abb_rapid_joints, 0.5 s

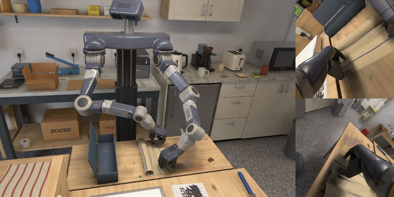R joints 10 51 -88 78 68 -49 -27, 390 130 15, 0 1 -100, 1 100 1, 24, tips 15 21 124, 15 75 126, 7 44 74, -10 40 66, -21 39 60. L joints 21 60 -67 37 93 -73 -88, 583 125 15, 0 -1 -100, 1 100 -1, 26, tips 15 -18 124, 15 -75 126, 6 -44 74, -10 -40 66, -21 -39 60. Torso joints 663. Base. Camera 1335 -173 777, -87 21 -44, 21 98 5
T_ROB_R: MoveAbsJ [10.4,51.3,-87.9,77.8,67.8,-49.2,-27.3], vmax, fine, tool0;
T_ROB_R: g_MoveTo 24.1;
T_ROB_R: Set_thumb [15.3,20.6,124.4];
T_ROB_R: Set_index [14.8,75.5,125.6];
T_ROB_R: Set_middle [6.6,44.0,74.5];
T_ROB_R: Set_ring [-9.9,40.1,66.3];
T_ROB_R: Set_little [-21.0,38.7,60.0];
T_ROB_L: MoveAbsJ [21.4,59.8,-66.8,36.6,92.7,-73.4,-88.0], vmax, fine, tool0;
T_ROB_L: g_MoveTo 26.2;
T_ROB_L: Set_thumb [15.4,-18.0,124.2];
T_ROB_L: Set_index [15.2,-74.9,125.6];
T_ROB_L: Set_middle [6.2,-43.6,74.0];
T_ROB_L: Set_ring [-10.1,-40.0,66.0];
T_ROB_L: Set_little [-21.5,-39.2,59.7];
Set_torso [663.3];
Set_base [0.0,0.0,0.0];

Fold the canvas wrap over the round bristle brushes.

T_ROB_R: MoveAbsJ [10.7,51.0,-88.1,77.6,67.9,-49.0,-27.8], vmax, fine, tool0;
T_ROB_R: g_MoveTo 32.7;
T_ROB_R: Set_thumb [15.4,12.1,124.7];
T_ROB_R: Set_index [14.5,75.0,125.6];
T_ROB_R: Set_middle [6.5,44.0,74.6];
T_ROB_R: Set_ring [-9.9,40.1,65.7];
T_ROB_R: Set_little [-20.8,38.6,60.0];
T_ROB_L: MoveAbsJ [21.3,59.5,-66.6,36.1,93.0,-73.3,-88.6], vmax, fine, tool0;
T_ROB_L: g_MoveTo 21.7;
T_ROB_L: Set_thumb [15.4,-22.3,124.7];
T_ROB_L: Set_index [15.2,-75.0,125.6];
T_ROB_L: Set_middle [6.1,-43.5,74.0];
T_ROB_L: Set_ring [-10.2,-39.9,65.9];
T_ROB_L: Set_little [-20.7,-39.3,59.1];
Set_base [0.0,-0.1,0.0];
